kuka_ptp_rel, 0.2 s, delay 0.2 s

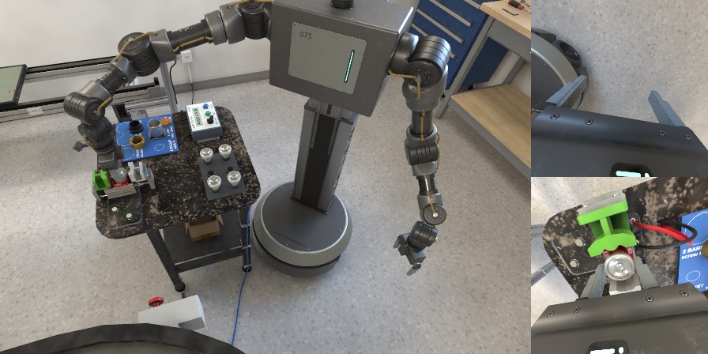R joints 74 49 -89 51 -75 -1 138, 556 -548 855, 0 0 -100, -73 -68 0, 49. L joints -18 14 29 65 -34 -51 -48, 180 490 518, 0 0 -100, 77 64 0, 110. Torso joints 791. Base. Camera 968 245 1730, -57 -29 -77, -47 88 2

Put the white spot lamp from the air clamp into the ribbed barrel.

R: PTP_REL {A1 7.07, A2 1.88, A3 -7.09, A4 5.29, A5 -1.04, A6 3.66, A7 3.58}
R: GRIP(43.6)
L: PTP_REL {A1 -0.08, A2 -0.03, A3 0.15, A4 0.31, A5 -0.25, A6 -0.24, A7 0.16}
SET_torso({t1 -1.2})
